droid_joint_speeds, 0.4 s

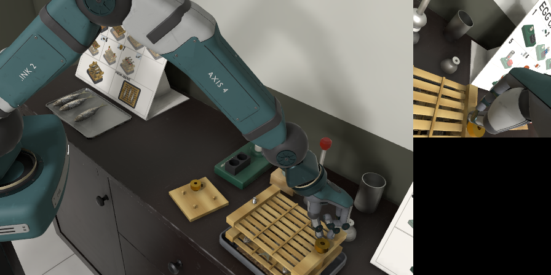R joints 13 40 100 7 -19, 650 -133 970, -7 -19 -98, 100 4 -8, 0, tips 20 42 124, 15 63 126, 6 43 74. Torso joints 708. Base. Camera 343 -625 1597, 12 79 -60, 99 -15 1

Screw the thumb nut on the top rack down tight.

[0.03, -0.11, 0.09, -0.06, -0.05, 1.00, 0.010, 0.064, -0.032, 0.015, -0.076, -0.032, 0.000, 0.000, -0.007, 0.000, 0.000, 0.000, 0.000]
